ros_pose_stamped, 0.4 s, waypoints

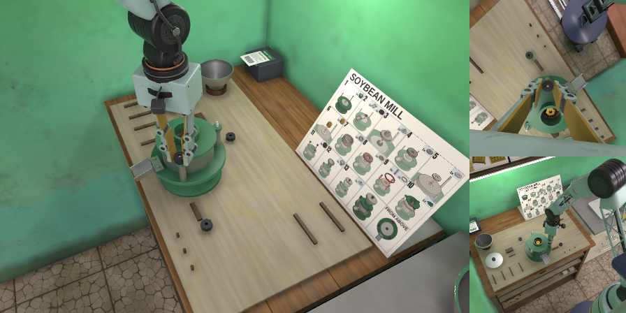R 622 171 189, 0 0 -100, -72 69 0, 31. Base. Camera 463 -462 835, 31 62 -72, 90 -44 0
pose: {position: {x: 0.6225, y: 0.1711, z: 0.1891}, orientation: {x: -0.394, y: 0.919, z: 0.001, w: 0.001}}
gripper: {position: 0.0305}
base: {forward: 0.0000, left: 0.0000, turn_left: 0.000}

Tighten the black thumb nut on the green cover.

pose: {position: {x: 0.6225, y: 0.1710, z: 0.1901}, orientation: {x: -0.227, y: 0.974, z: 0.001, w: 0.001}}
gripper: {position: 0.0455}
base: {forward: 0.0000, left: -0.0007, turn_left: 0.000}
